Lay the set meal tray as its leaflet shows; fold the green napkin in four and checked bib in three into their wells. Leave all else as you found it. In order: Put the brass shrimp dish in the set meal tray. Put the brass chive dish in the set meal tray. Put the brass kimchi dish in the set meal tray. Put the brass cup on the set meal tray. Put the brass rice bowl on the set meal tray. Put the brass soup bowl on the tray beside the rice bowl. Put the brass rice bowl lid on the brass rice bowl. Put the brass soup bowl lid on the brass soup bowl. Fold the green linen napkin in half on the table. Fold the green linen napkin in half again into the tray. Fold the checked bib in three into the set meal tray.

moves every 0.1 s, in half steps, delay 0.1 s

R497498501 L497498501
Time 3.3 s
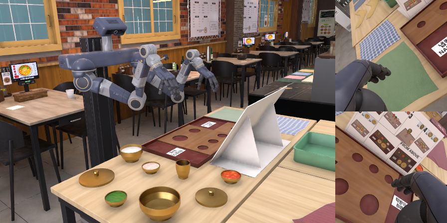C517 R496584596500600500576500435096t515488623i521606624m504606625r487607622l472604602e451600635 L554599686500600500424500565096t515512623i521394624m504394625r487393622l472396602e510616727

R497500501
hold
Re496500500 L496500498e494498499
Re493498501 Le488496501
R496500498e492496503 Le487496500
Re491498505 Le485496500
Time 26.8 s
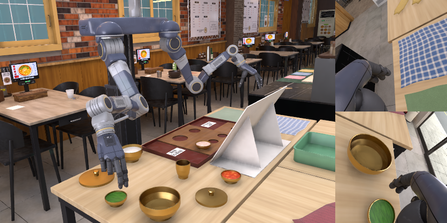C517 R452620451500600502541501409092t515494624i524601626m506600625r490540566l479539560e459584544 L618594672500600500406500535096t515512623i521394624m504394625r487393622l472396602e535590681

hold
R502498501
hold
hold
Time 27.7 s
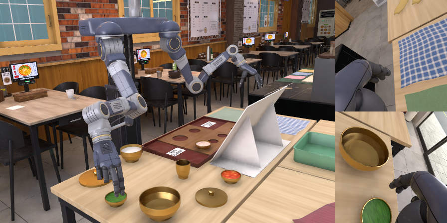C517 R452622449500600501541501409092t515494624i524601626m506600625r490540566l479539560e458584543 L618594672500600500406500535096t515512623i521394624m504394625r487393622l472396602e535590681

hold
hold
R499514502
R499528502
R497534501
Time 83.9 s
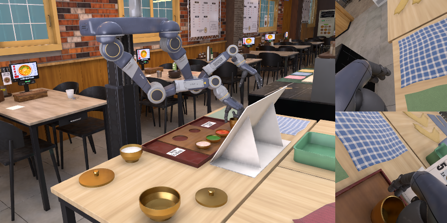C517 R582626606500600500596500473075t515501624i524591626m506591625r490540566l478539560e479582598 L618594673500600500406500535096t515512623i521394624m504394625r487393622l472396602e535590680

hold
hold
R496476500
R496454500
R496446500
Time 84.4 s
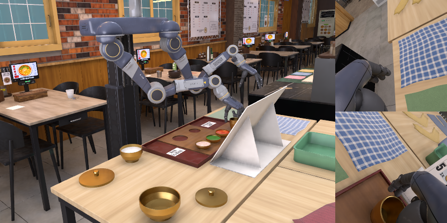C517 R582623606500600500596500473075t515501624i524592626m506591625r490540566l478539560e480582598 L618594672500600500406500535096t515512623i521394624m504394625r487393622l472396602e535590680

R496452498
R498470499
hold
hold
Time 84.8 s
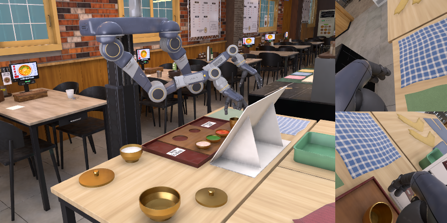C517 R582615606500600500596500473075t515501624i524592626m506591625r490540566l478539560e481581599 L618594673500600500406500535096t515512623i521394624m504394625r487393622l472396602e535590680

hold
hold
R457494484500504500500t500492500i500509500m500509500
R418490469500508500500t500487499i500514499m500515500
R401490461500508500500
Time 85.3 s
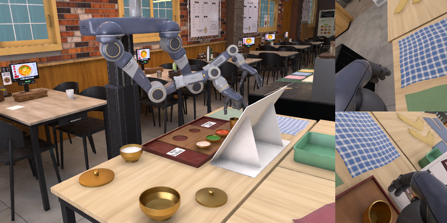C517 R576614604500600500596500471085t515497625i524597626m506596626r490540566l478539560e474586597 L618594673500600500406500535096t515512623i521394624m504394625r487393622l472396602e535590680

R403488458500508500500
R404492456499510502500
R407496453499510502500t500499500
R411500448499510502500
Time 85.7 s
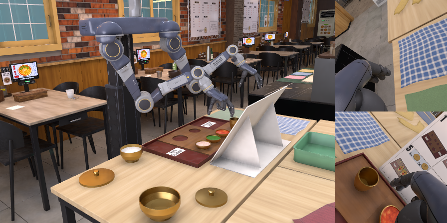C517 R555612595501600500593499464096t515488623i524605624m506606625r490540566l478539560e459596593 L618594672500600500406500535096t515512623i521394624m504394625r487393622l472396602e535590680

R416500444501512503500
R417500442502514501500
R417500442500514500500
R416498444499514502500
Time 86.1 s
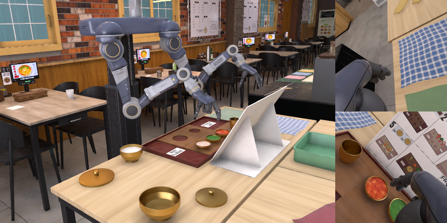C517 R538612583501600501590500456096t515488623i524605624m506606625r490540566l478539560e444600587 L618594672500600500406500535096t515512623i521394624m504394625r487393622l472396602e535590680

R418498445499514502500
R418500445500514500500
R415502446500514500500
R413502445499514502500
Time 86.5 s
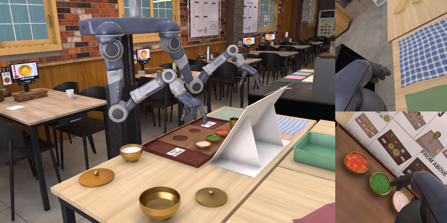C517 R520612571501600500585499447096t515488623i524605624m506606625r490540566l478539560e428601583 L618594673500600500406500535096t515512623i521394624m504394625r487393622l472396602e535590681

R413504445499512502500
R415504441500512500500
R417504440500512500500e420480492
R419504441499514502500
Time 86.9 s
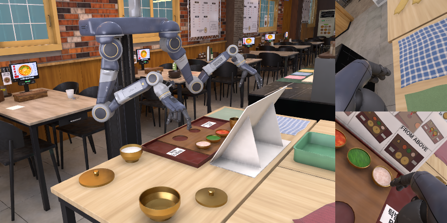C517 R501613558501600500579500439096t515488623i524605624m506606625r490540566l478539560e409598581 L618594672500600500406500535096t515512623i521394624m504394625r487393622l472396602e535590681

R419502441499514502500
R417500440500514500500
R417500442500512500500
R414502443500512500500e435460527
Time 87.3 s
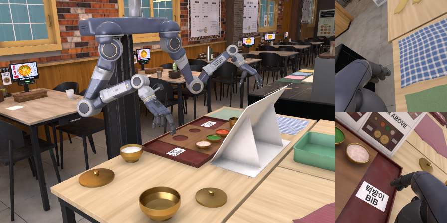C517 R484613545500600500572500431096t515488623i524605624m506606625r490540566l478539560e394591585 L618594672500600500406500535096t515512623i521394624m504394625r487393622l472396602e535590681

R410504446500512500500e436454530
R409506449500512500500e440450534
R413508456500510500500
R424514463500508500500
